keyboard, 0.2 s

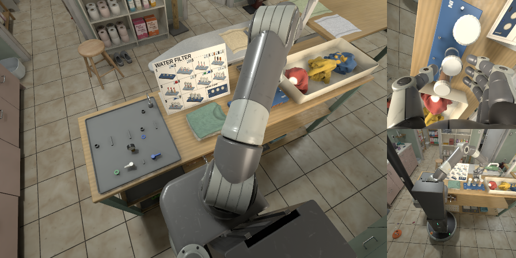R 386 713 718, 0 100 0, -68 0 74, 64, tips 0 -44 176, 30 42 178, 0 43 179, -30 42 178. Base. Head -26 60. Camera 894, 0 87 50, 100 0 0

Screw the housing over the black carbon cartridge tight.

> q24
